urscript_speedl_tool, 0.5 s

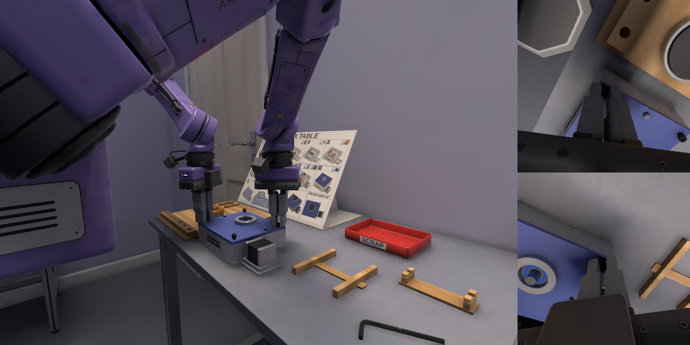R 40 186 557, 0 100 -1, 96 0 -28, 8. L -137 186 596, 0 100 -1, 54 0 84, 9. Base. Camera 253, 0 14 99, 100 2 0

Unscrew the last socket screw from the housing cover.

speedl(in_tool([-0.001, 0.002, 0.000, 0.00, 0.00, -2.21]), a=5) # right
rq_move(254) # right
speedl(in_tool([0.000, -0.001, 0.000, -0.01, 0.01, -2.21]), a=5) # left
rq_move(254) # left
set_base([0.000, 0.000, 0.000])
